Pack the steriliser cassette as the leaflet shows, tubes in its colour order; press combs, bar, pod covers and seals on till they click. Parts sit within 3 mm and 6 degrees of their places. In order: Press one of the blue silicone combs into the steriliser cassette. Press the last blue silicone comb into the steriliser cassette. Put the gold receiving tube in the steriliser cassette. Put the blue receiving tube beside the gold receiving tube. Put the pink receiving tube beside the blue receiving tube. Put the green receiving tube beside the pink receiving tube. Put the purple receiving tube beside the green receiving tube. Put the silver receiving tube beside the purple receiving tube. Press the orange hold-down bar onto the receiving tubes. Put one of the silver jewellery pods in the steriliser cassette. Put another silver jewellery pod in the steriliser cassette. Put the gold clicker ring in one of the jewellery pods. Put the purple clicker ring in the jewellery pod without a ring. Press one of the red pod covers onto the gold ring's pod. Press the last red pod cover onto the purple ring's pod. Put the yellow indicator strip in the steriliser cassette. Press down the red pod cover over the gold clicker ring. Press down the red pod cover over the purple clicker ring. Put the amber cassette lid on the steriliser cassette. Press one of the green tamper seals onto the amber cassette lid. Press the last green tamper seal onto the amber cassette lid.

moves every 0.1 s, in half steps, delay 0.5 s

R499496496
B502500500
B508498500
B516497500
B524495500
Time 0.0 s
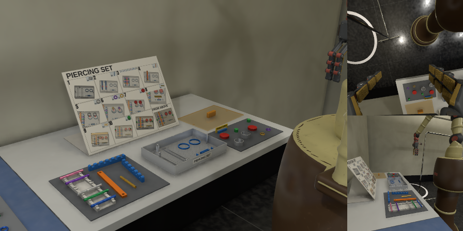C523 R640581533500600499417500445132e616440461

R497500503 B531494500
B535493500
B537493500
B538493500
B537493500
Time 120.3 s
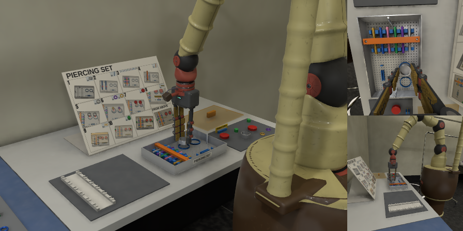C523 R513643549501600500433501574034e546487501

hold
R503498497
R504502499
R502504499
R502502499
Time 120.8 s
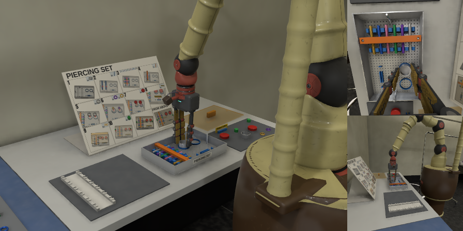C523 R513645549501600500433500574034e545487502

hold
hold
R502500499500502500514
R502500499500502500508
hold
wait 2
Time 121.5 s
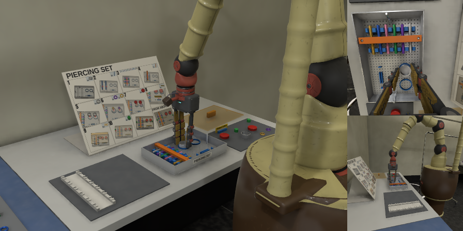C523 R513645549501600500433500574034e545488502

R504496499
hold
hold
hold
R502490499
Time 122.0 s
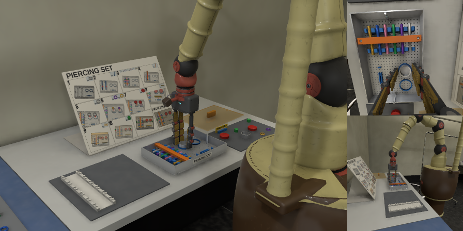C523 R513646549501600500433501574042e545488502

R502482499
R504466501
R511454503
R526450508
R543454515500500500510
R564470523
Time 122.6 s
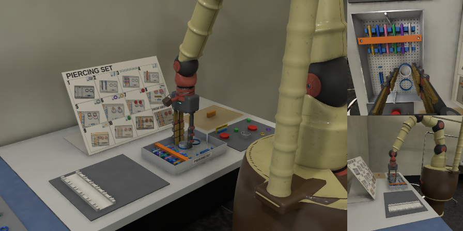C523 R513645549501600500433500575042e546487502

R577484530
R586494533
R589498534
R590498532
R590498532
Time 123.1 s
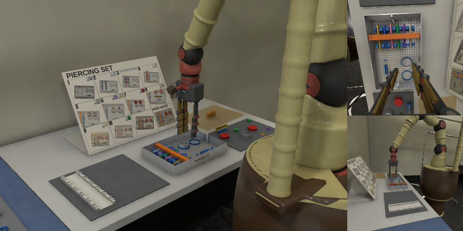C523 R519634551500600500433500575042e554480498

R590498532
R590498532
R586500531
R579504529
R567508526
